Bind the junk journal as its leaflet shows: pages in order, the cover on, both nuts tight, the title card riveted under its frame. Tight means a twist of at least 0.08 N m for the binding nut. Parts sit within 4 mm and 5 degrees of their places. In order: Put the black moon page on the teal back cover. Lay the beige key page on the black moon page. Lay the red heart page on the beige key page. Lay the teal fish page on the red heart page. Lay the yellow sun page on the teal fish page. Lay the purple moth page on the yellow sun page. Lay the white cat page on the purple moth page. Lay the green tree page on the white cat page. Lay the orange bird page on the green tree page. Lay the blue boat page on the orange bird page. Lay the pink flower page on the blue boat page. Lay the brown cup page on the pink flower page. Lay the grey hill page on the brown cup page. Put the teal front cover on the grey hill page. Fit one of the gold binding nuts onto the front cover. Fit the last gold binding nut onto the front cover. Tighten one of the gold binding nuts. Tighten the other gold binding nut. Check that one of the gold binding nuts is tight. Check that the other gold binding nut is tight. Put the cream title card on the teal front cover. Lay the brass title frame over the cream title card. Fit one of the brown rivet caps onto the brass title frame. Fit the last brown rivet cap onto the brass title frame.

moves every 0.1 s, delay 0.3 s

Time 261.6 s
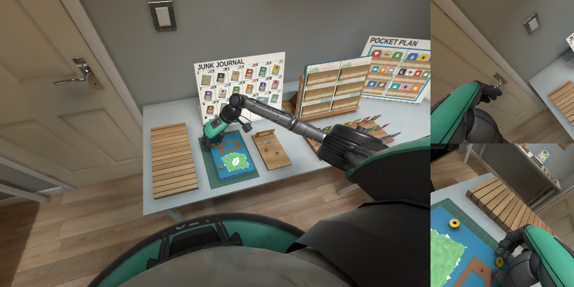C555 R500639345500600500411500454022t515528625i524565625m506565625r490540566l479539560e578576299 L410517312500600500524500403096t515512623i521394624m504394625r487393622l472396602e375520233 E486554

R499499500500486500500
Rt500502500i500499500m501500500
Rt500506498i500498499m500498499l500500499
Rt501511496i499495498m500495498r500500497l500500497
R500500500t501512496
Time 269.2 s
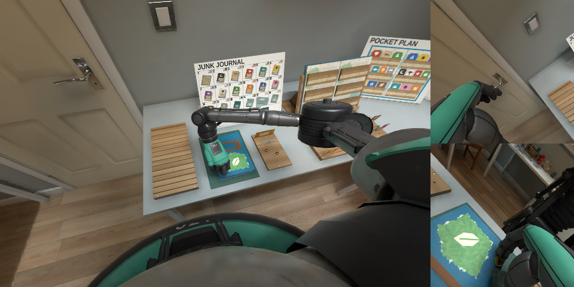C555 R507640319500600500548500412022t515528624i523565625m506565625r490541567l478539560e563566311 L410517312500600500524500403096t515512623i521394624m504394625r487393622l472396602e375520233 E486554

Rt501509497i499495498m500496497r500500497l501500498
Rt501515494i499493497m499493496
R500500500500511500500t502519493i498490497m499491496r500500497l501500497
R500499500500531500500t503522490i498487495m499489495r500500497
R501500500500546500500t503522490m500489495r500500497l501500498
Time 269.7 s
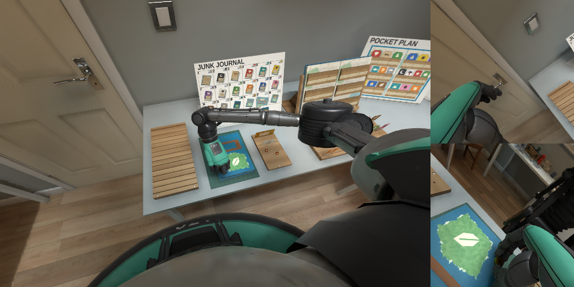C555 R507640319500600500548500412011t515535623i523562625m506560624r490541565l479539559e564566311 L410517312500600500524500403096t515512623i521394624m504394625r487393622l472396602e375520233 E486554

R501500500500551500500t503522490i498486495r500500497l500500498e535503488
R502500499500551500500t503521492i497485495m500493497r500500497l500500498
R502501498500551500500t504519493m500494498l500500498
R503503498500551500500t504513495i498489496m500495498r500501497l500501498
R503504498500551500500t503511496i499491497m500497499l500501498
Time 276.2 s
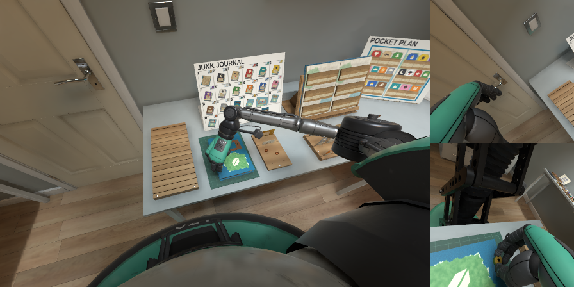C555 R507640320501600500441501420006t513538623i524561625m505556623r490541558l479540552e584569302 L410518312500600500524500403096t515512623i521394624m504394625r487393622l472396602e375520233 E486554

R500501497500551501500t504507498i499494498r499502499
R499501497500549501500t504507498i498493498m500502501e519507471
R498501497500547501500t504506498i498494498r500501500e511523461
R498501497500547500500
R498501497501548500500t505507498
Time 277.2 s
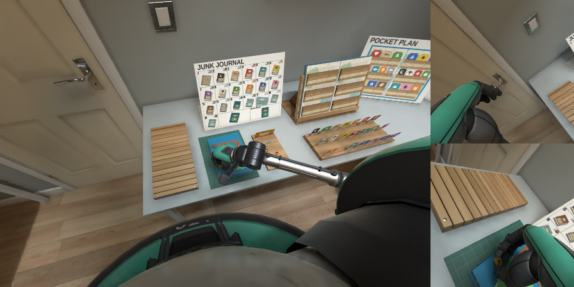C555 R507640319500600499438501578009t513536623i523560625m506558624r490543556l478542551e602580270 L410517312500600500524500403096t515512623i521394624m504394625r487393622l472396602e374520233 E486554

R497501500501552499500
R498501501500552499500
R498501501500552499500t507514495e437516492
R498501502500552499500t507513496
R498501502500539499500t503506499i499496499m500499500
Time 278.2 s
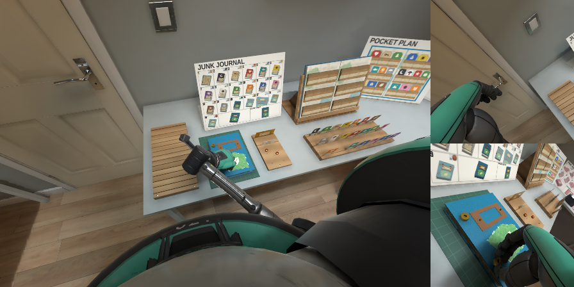C555 R507639318500600500575500566009t512535623i524561625m506558623r490543556l478542551e556603251 L410517312500600500524500403096t515512623i521394624m504394625r487393622l472396602e375520233 E486554

R501498500500448500500i500501500
R501499500500448501500e560474519
R501499500500448501500t501498500m500502501r500499502l500500502
R501499500500449501500t501497500i500501500m500503501r500497504l500499503
R501499500500449501500t501497501m500503502r500498507l501497504
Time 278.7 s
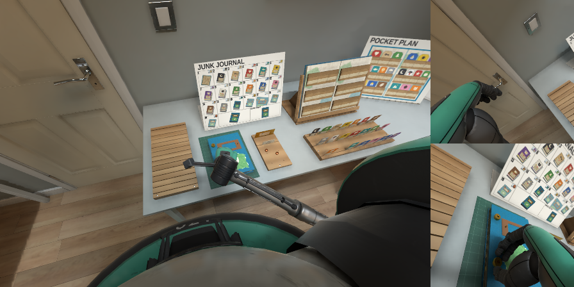C555 R507639319501600500494500600015t513532624i524563625m506561623r490543556l478542551e586595257 L410517312500600500524500403096t515512623i521394624m504394625r487393622l472396602e375520233 E486554

R500499500499448501500i500502500l501498505
R501500501499450501500l500500503
R501499503500452501500r500500502l500500503
R501499503500453501500r500500502e501471537
R500499502499452501500e493474539
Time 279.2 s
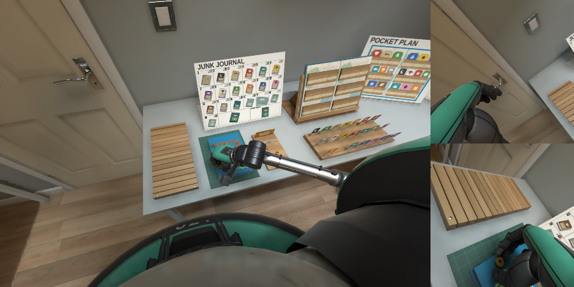C555 R507639318501600500415501553021t514529624i524565625m506565625r490541563l478539557e604576274 L410517312500600500524500403096t515512623i521394624m504394625r487393622l472396602e375520233 E486554

R501499503499451501500r500499501l501500501
R500499502499450501500
R499499501499449500500
R498499500499448500500
R498499500499448500500e460504527
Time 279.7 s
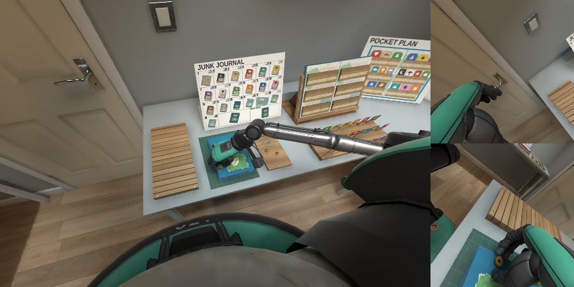C555 R507640319501600501405501468021t514529625i524565625m506565625r490540566l479539559e599568291 L410518312500600500524500403096t515512623i521394624m504394625r487393622l472396602e375520233 E486554

R498499500500448500500
R499499501500448500500
R499500500500448499500
R499500500500448499500
R499501500500448499500e462493516
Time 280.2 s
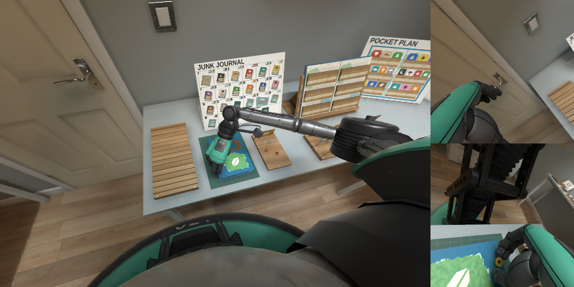C555 R507639319499600501462500407021t514529625i524565625m506565625r490540566l479539559e584570301 L410518312500600500524500403096t515512623i521394624m504394625r487393622l472396602e375520233 E486554

R499501501500456499500t501505500i500497501m501495500
R499499501500475498500t501506500
Ri500495500m500496500
Rt500504499i500497499m500498499
R501500499500500500500t501508497i499496498m499496498r500500498l500500498
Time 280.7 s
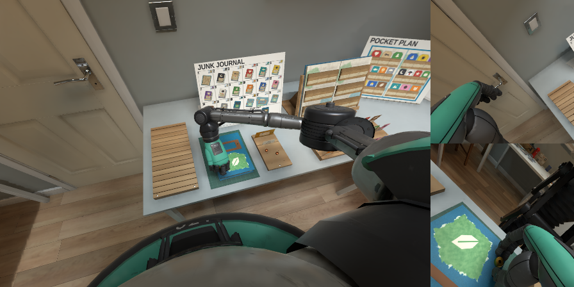C555 R507640319499600500546500411017t515531625i524564626m506562626r490540566l479539559e565568309 L410518312500600500524500403096t515512623i521394624m504394625r487393622l472396602e375520233 E486554

Rt501507498i499498499r500500497
Rt501508497i500497499m500495498r500500497l501500497
R500499500500508500500t501511497i500496499m500495498r500500497
R500499500500527500500r500500497l501501498
R501500499500544500500r500500497l500500498
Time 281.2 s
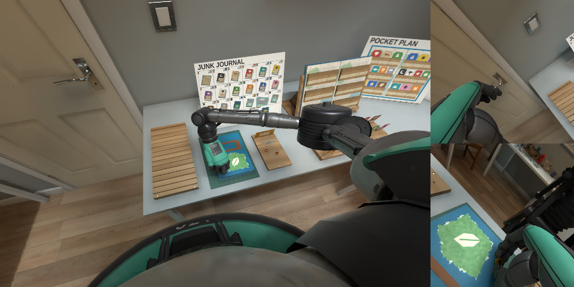C555 R507640319500600500548500412011t515534624i523560625m506560625r490540563l479539557e564568310 L410517312500600500524500403096t515512623i521394624m504394625r487393622l472396602e375520233 E486554

R501500499500550500500i499495499r500500497l500500498
R501499499500551501500t501511497r500501497l500500498
R501499499500551501500l500501498e542500482
R501500499500552500500t501510497i499497499r500501498l500501498
R501500499500552500500t502508497m500497499
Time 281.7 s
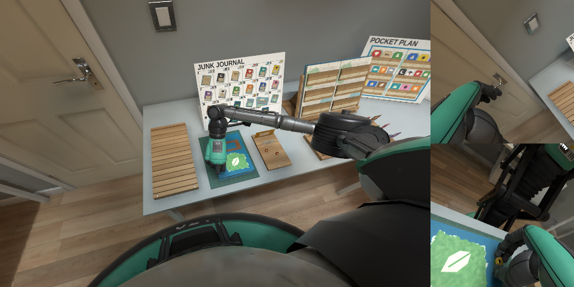C555 R506640319501600500486500401009t515535624i524560625m506559625r490540559l479539554e573570306 L410518312500600500524500403096t515512623i521394624m504394625r487393622l472396602e375520233 E486554

R501500499501551501500t502506498i499498499m500498499r500501499l500501499
R500500499501551501500r499502500
R500500499501552501500t501507498
R500500499500551501500t502510497i499496499m500496499r500501500e525498473
R499499498500550501500t502511497i499495499r500501499e516515463
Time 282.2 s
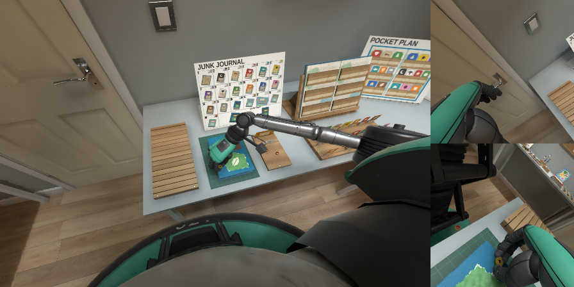C555 R507640319501600500407501462010t515535624i524560625m506559625r490542557l478541551e598568292 L410517312500600500524500403096t515512623i521394624m504394625r487393622l472396602e375520233 E486554

R499500498501550500500e507527457
R499501498501550500500t502510497
R499500499501551500500t502508498i499496499
R499500500501551500500t502507498i499497499m500497499
R499500500501552500500t502506498
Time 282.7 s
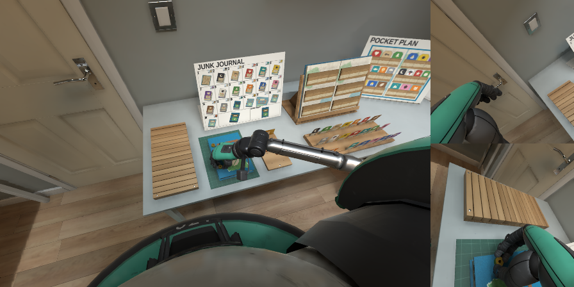C555 R507640318501600499415501552009t514536624i523560625m506559625r490543556l478541551e604576274 L410517312500600500524500403096t515512623i521394624m504394625r487393622l472396602e375520233 E486554

R499500500501552499500t502505498i500498499m500498499
R499500500501552499500r500499501l500500501
R499500500501552499500i500497499
R499500501501552499500t502509498i499496499m500496499
R499500501500552498500t502512496i499494498m500495498r500501499l501500500e439516493
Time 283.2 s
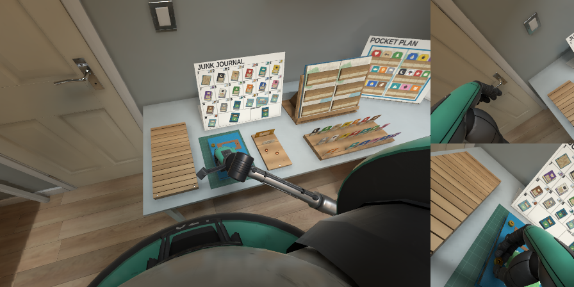C555 R507640319499600499492501600010t515535624i524560625m506559625r490543556l478541551e586595255 L410517312500600500524500403096t515512623i521394624m504394625r487393622l472396602e375520233 E486554

R499500501500552498500t502513496
R499499501500545499500t501508498i499497499m500497499r500500499e448504502
R499499500500526499500t500502500i499500500m500499500r500499500l499500500
R500499500500503499500t500499500i500501500m500501500r500499501
R501499500500477499500t500498500i500501500m500501500
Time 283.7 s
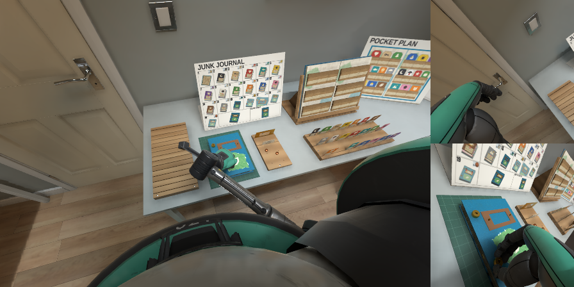C555 R507640319499600500575501566009t515535624i524560625m506559625r490543557l479541552e556603250 L410518312500600500524500403096t515512623i521394624m504394625r487393622l472396602e375520233 E486554

R501498500500458500500t501498500i500502500m500502500
R501498500500450500500t500497500i500503500m500503500e561490508
R501498500500448500500t500497500m500503500
R500499500500448500500m500503500l501500501
R500499500500448501500i500501500r500499504
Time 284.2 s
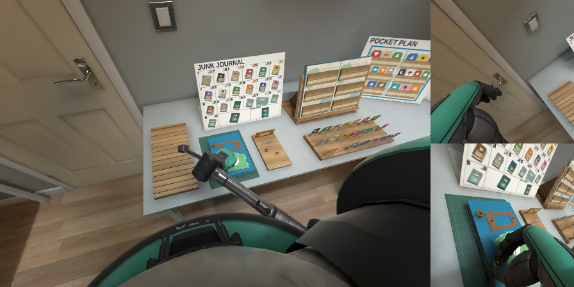C555 R507639319501600500539500592015t515532624i524563625m506562625r490542557l477541552e570601252 L410518312500600500524500403096t515512623i521394624m504394625r487393622l472396602e375520233 E486554

R500499500500448501500t500499500i500501500m500502500l501498503e553465528
R500499500499449501500t500499500l500499503
R501499501499449501500r500500502l501498504
R501499501499449501500r500500502
R501499502499451501500r500500502l501499503
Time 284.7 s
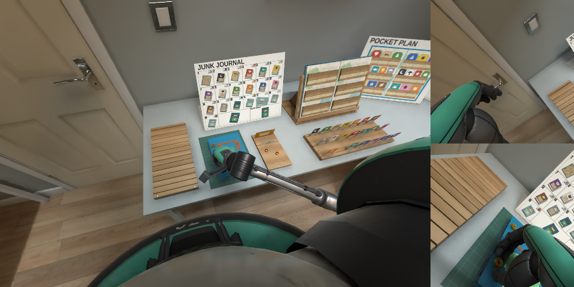C555 R507639318502600500455500589020t515529624i524565625m506565625r490541561l478540554e594590260 L410518312500600500524500403096t515512623i521394624m504394625r487393622l472396602e375520233 E486554

R501499502499453502500r500500502
R500498502499452502500r500500502e497473539
R500498502500450501500r500500502l500500501e488480538
R501498504500449500500
R499499502499448501500r500499501
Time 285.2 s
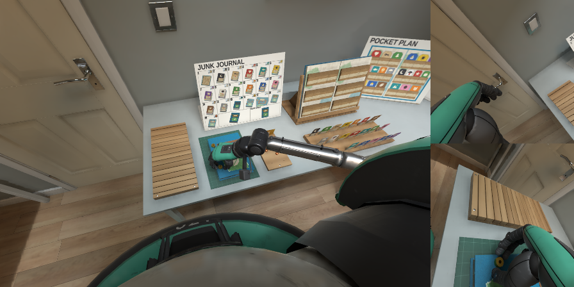C555 R507640318501600500402501519021t515529624i524565625m506565625r490541564l479539558e605572279 L410518312500600500524500403096t515512623i521394624m504394625r487393622l472396602e375520233 E486554

R498499500498448501500
R498499500499448500500
R498498501499448500500
R498499500499448499500
R498500500500448499500e458497522
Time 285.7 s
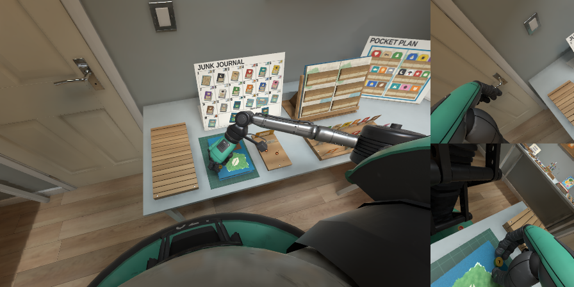C555 R507639319500600501427500432021t515529624i524565625m506565625r490540566l479538559e593570295 L410518312500600500524500403096t515512623i521394624m504394625r487393622l472396602e375520233 E486554

R499500500500448499500
R499500500500448499500
R499500500500452499500t500502500i500498500m500497500
R499500500500470499500t500504500i500496500m500495500
R500499500500488499500t500504500m500495500
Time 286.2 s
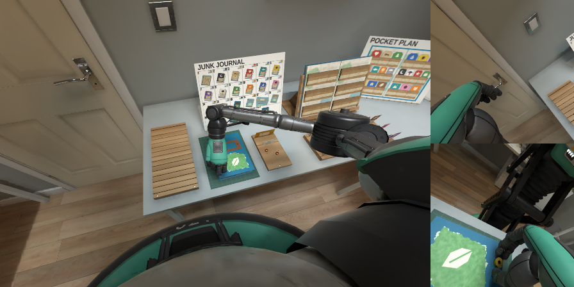C555 R507640319499600500513500401021t515529624i524565625m506565625r490540566l479538559e572570306 L410518312500600500524500403096t515512623i521394624m504394625r487393622l472396602e375520233 E486554

R500499500t500504500i500496500m500496500
Rt501506498i499498499m500497498r500500499l500501500
Rt502514495i499494498m500494497r500500497l501501498
Rt502517494i499493497m500493496
R500500500500504500500t502518493i499491497m500492496r500500497l501500497
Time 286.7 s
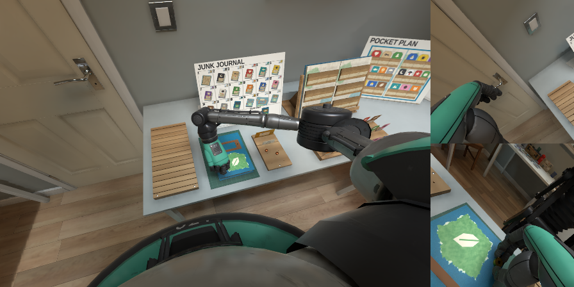C555 R507640319500600500548500412012t515533624i524560625m506560626r490540566l479539559e564569309 L410518312500600500524500403096t515512623i521394624m504394625r487393622l472396602e375520233 E486554

R501500500500521500500r500500497
R501501500500540500500t502517494i498490497m499491497r500500497l500500498e524503493
R501501500500550500500r500500497l500500498
R501502500500552500500i498491497m499492497r500500497l500500498
R502502500500551501500t503514495i498492497m500493496l500501498
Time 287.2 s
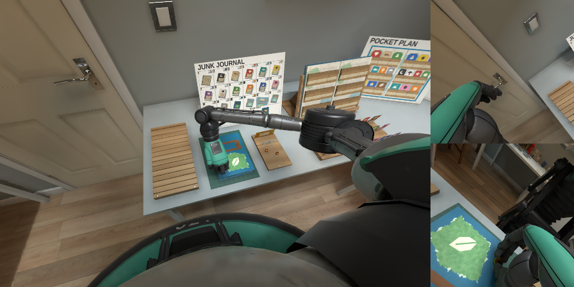C555 R507640319500600500520500402007t514537623i524559625m506558624r490540561l479539555e569569308 L410518312500600500524500403096t515512623i521394624m504394625r487393622l472396602e375520233 E486554

R502502500500551501500t502509497i498494498m500495498r500501498l500501498
R501502499500552500500e541497477
R501502499500552500500t502508498i499495498m500496498l500501499
R501502500500552500500r499501499l500501499
R501502500501552500500t501508498m500497499
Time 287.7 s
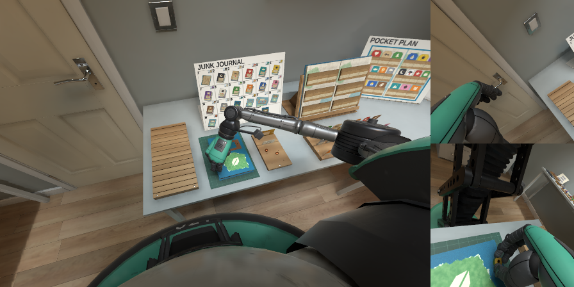C555 R507639319500600500439500421007t515536623i523559625m506558624r491540558l479540552e585571300 L410517312500600500524500403096t515512623i521394624m504394625r487393622l472396602e375520233 E486554

R501502499501551501500r500501499
R500502498500551501500r500502499e519511465
R500502498500550501500e509527455
R500502499501550500500
R500502499501550500500
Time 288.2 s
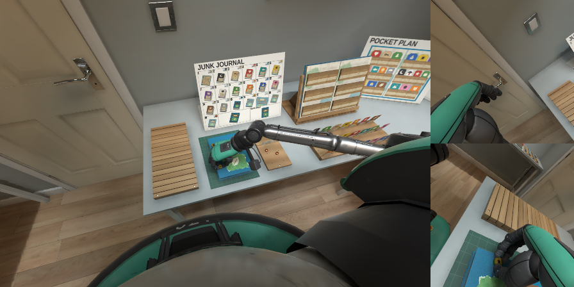C555 R507639319501600500400501503008t515536623i524559624m506558625r490542557l478541551e602567288 L410518312500600500524500403096t515512623i521394624m504394625r487393622l472396602e375520233 E486554

R500502499501551500500
R500502499501552500500
R500502500500552499500t503507498i499496499
R499502500500552499500
R499502499500552499500t502503499i499498499m501500499
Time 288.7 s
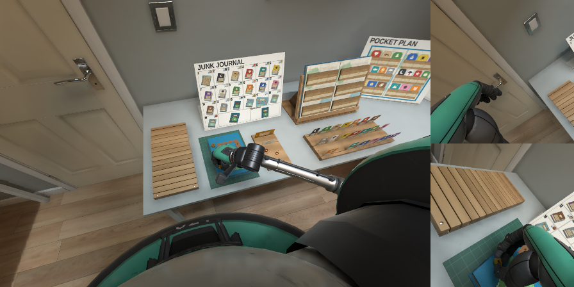C555 R507639319499600500443500582007t514536623i524559624m506558625r490543556l478541551e601583267 L410518312500600500524500403096t515512623i521394624m504394625r487393622l472396602e375520233 E486554

R499502499500552499500i500499500m501500500r500499502l500500501
R499503500500552498500e439518490
R499502500500552498500r500499503l501499502e440511499
R499501500500550499500t502503500l500499501
R499501499500533499500t501501500i500499500m500500499r500500499
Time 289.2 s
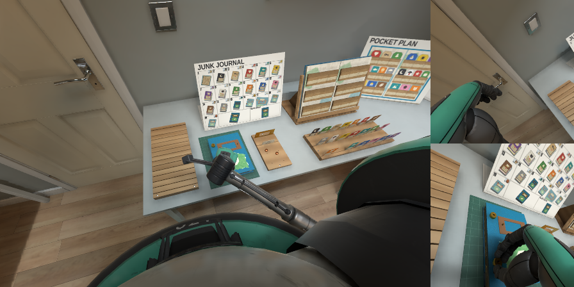C555 R507640319499600500534501594009t514535623i524559625m506558624r490542557l478541552e574600250 L410518312500600500524500403096t515512623i521394624m504394625r487393622l472396602e375520233 E486554

R499501500500511499500t501500500i500501500m500501500l500501499
R500501500500483499500t500499500i500501500m500501500l500501499
R501500500500461500500t500498500i500502500m500502500e546498504
R501499499500451500500t500498500i500503500m500503500
R501499499500449500500t500497500
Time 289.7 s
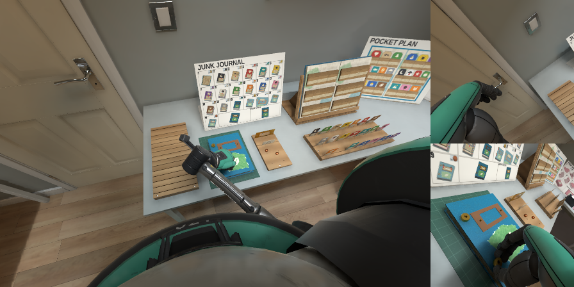C555 R507640319500600500573500569011t514533624i524560625m507559625r490542558l478541552e556603249 L410518312500600500524500403096t515512623i521394624m504394625r487393622l472396602e375520233 E486554

R501499499500448500500e561479515
R500499500500448500500t501498500i500501500m500503500r500500502l501499502
R500499500499449501500i500502500
R500499500499449501500t501499500r500499506l501497504
R501499501500448501500m500501501e540458537
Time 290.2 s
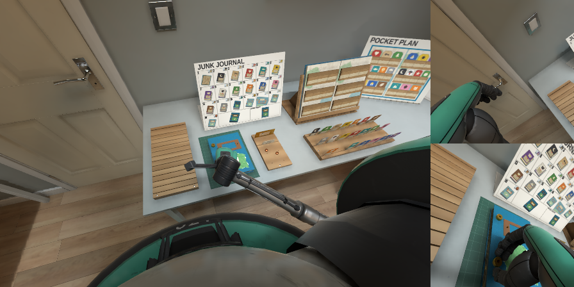C555 R507639318501600500498500600018t514530624i524563625m507562625r490542558l478541552e581598253 L410517312500600500524500403096t515512623i521394624m504394625r487393622l472396602e375520233 E486554

R501499501499448501500r500500503l501499503
R501499502499451501500r500500502
R501499502499453501500r500500502
R500499502499454501500l500500501
R500499502499454501500l500500501
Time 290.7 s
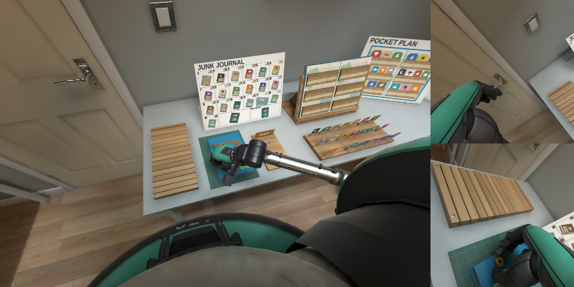C555 R507640318502600500417501556021t515529624i524565625m507565625r490541564l479538557e603579271 L410518312500600500524500403096t515512623i521394624m504394625r487393622l472396602e375520233 E486554

R499499502499452501500
R499499501499450501500l500501501
R498498501499448501500
R498498501499448501500
R498499500499448500500
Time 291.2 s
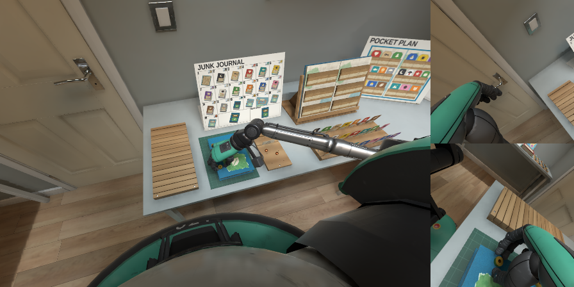C555 R507640319501600501407501464021t515529624i524565625m507565625r490541565l479539559e598571289 L410518312500600500524500403096t515512623i521394624m504394625r487393622l472396602e375520233 E486554

R499499500499448499500
R499499501500448499500e459494527
R498500501500448500500
R499501501500448499500
R499501499500448499500e464492515
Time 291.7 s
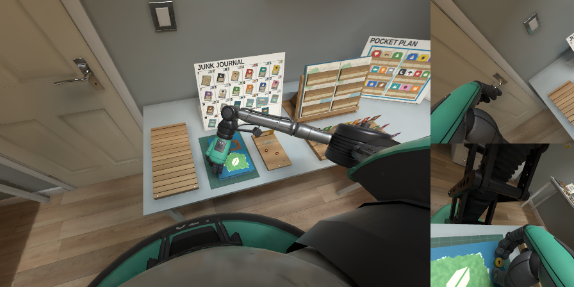C555 R507640319500600500475500403021t515529624i524565625m507565625r490541565l479539559e578572302 L410518312500600500524500403096t515512623i521394624m504394625r487393622l472396602e375520233 E486554

R499500499500460499500t500503501i500496501m500495500
R499499500500480499500m500495500
Rt500504500i500495500m500495500
Rt501508498i499495499m500496499
Rt501512497i499494498m499494498r500500497l500500497
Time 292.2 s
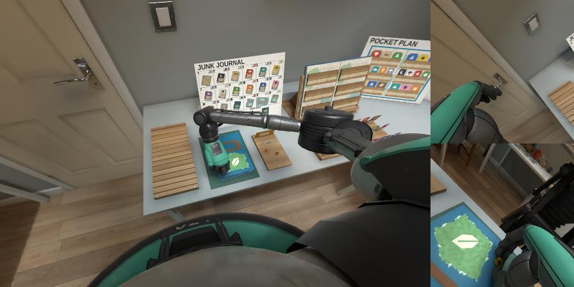C555 R507640319500600500546500411018t515530625i524563626m507563626r490541565l479539559e565570308 L410518312500600500524500403096t515512623i521394624m504394625r487393622l472396602e375520233 E486554

Rt501508498i499496499m499496498
Rt500507498m500496498r500500497l501500497
R500500500500511500500t500506498r500500497l501501498
R501500500500532500500t500505499m500497499l500501498
R501500500500546500500t500504499i500497499r500501497l500501498
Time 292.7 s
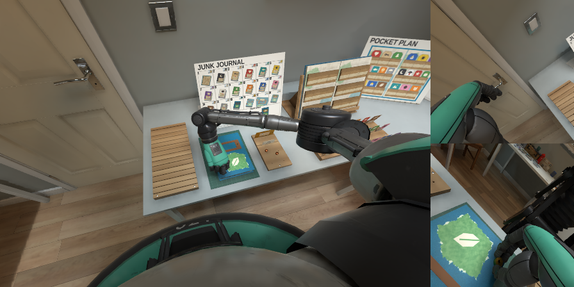C555 R506640319500600500548500412011t515534624i524560626m506559625r490541562l479539556e564569309 L410518312500600500524500403096t515512623i521394624m504394625r487393622l472396602e375520233 E486554

R501500500500550500500
R501500500500551501500m500498499
R501499500500551501500t502504499r499500500e542500481
R501499500500551500500
R501500499500551500500r500500501l500500501
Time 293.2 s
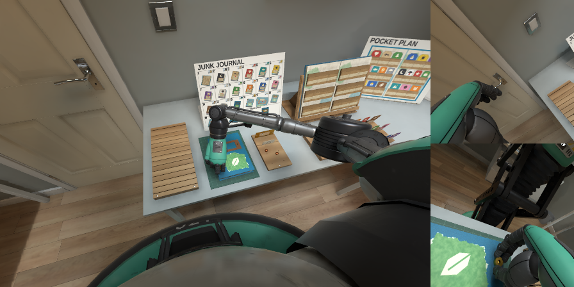C555 R506640319501600500482500402010t514534624i524559625m506559625r491541559l479541554e573572304 L410518312500600500524500403096t515512623i521394624m504394625r487393622l472396602e375520233 E486554

R501500499501551501500
R501500500501551501500
R501500500501551501500
R500500499501550501500e524497474
R500500499501548501500i499497499m500497499e515512466
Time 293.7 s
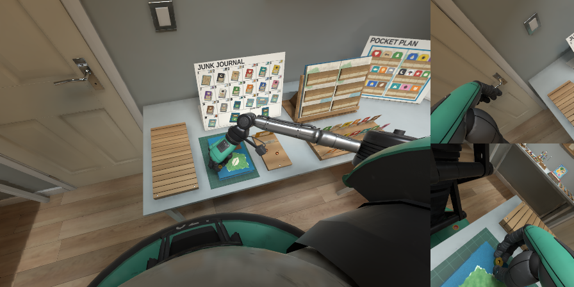C555 R507640319501600500406501467010t514534624i524559625m506559625r490541560l478541554e598570290 L410517312500600500524500403096t515512623i521394624m504394625r487393622l472396602e375520233 E486554

R500500499500547500500t502504499l500500499
R500500499501547500500r500500499e497527463
R500500499501549500500
R500500499501551500500
R499500500501552499500
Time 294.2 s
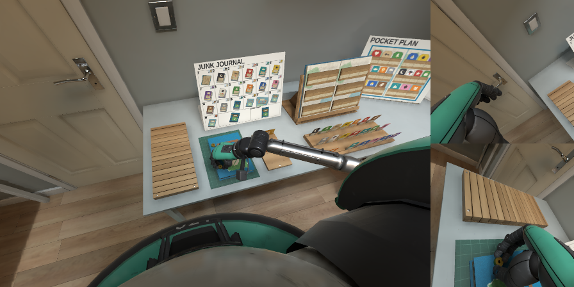C555 R507640319500600499415501553010t515534624i524559625m506559625r490541560l478541554e604576273 L410517312500600500524500403096t515512623i521394624m504394625r487393622l472396602e375520233 E486554

R499500500501552498500
R499500499501552498500
R499500499501552499500e442528476
R499500499500552499500
R499500499500551498500e440515495
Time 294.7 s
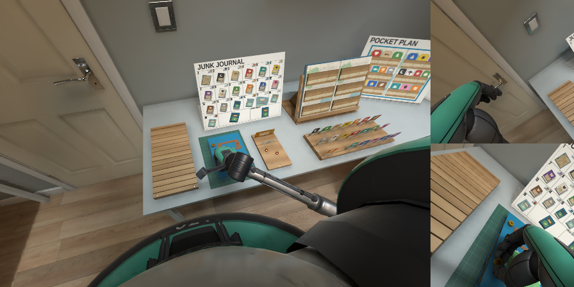C555 R507640319499600499484501599010t515534624i524559625m506559625r490541559l478541554e590593257 L410517312500600500524500403096t515512623i521394624m504394625r487393622l472396602e375520233 E486554

R499500500500551498500
R499500500500545499500t501503499i499498499m500499499e447504502
R499499499500526499500t500501500i500499500m500500501
R499499500500503499500t500499500i500501500m500501500
R500499500500476499500i500502500m500501500
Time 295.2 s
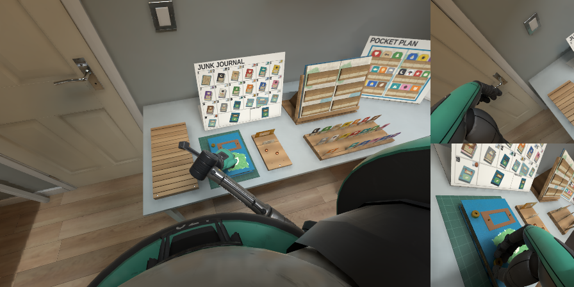C555 R507640319499600500570500571010t515534624i524559625m506558625r490541559l478541554e560603249 L410517312500600500524500403096t515512623i521394624m504394625r487393622l472396602e375520233 E486554

R501498499500457500500t500498500i500503500m500502500
R501498499500450500500t500497500i500503500m500503500e560490507
R501498500500449500500t500496500i500503500m500504500
R501499500499448500500i500503500r500500502l500500502
R500499500499448500500t500499500m500502500r500499504l501498503e557472522
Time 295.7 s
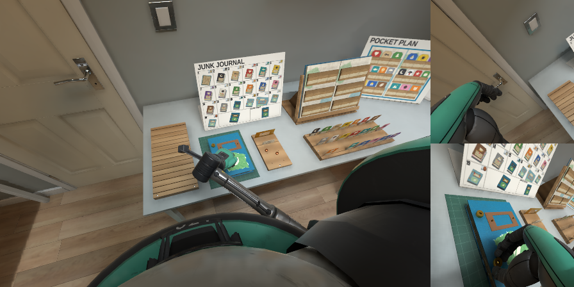C555 R507640319500600500548500588015t515532624i524562625m506561625r490541559l478541554e563603250 L410517312500600500524500403096t515512623i521394624m504394625r487393622l472396602e375520233 E486554

R500499500500449501500r500499505
R501500500500449501500r500499504l501499503
R501500501500449501500l500500503
R501499502499449501500l500500502
R501498502499451501500r500500501l500500501
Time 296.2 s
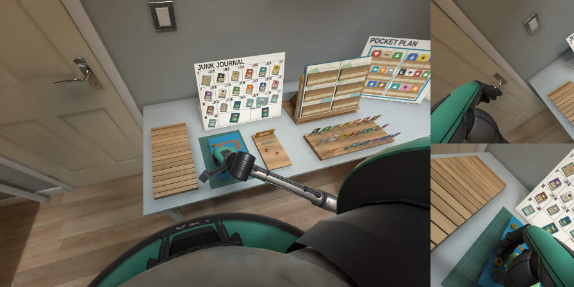C555 R507640318501600500456500590021t515529624i524565625m506565625r490540564l479539557e593590260 L410518312500600500524500403096t515512623i521394624m504394625r487393622l472396602e375520233 E486554

R501498503499453501500
R500499502499453501500e497473540
R500499502499452501500e489480538
R501499504499450501500
R499499502499449501500
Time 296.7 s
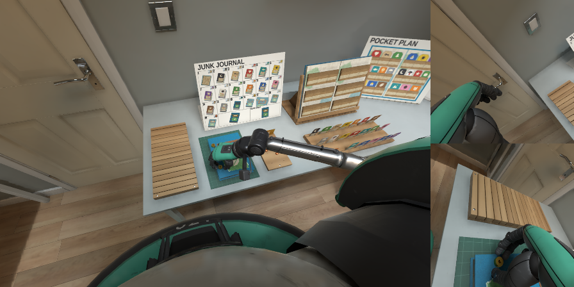C555 R507640318501600500402501520021t515529624i524565625m506565625r491540566l479539559e605572279 L410518312500600500524500403096t515512623i521394624m504394625r487393622l472396602e375520233 E486554

R498498500499448501500
R498499500499448500500
R498499501499448500500
R498499501499448499500e457499525
R498499500500448499500
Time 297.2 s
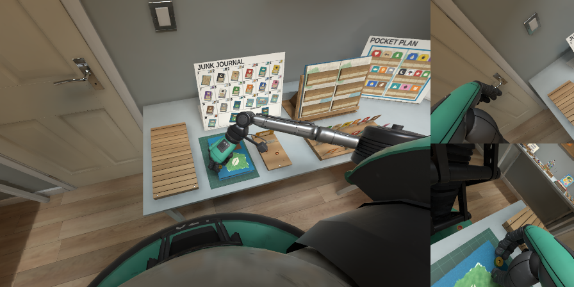C555 R507640319500600501425500433021t515529624i524565625m506565625r491540566l479539559e594570295 L410517312500600500524500403096t515512623i521394624m504394625r487393622l472396602e375520233 E486554

R499500500500448499500
R499500500500448499500
R499500501500451499500t500502500i500498500m500498500
R499500501500467499500t500505500i500495500m500495500
R499499500m500495500
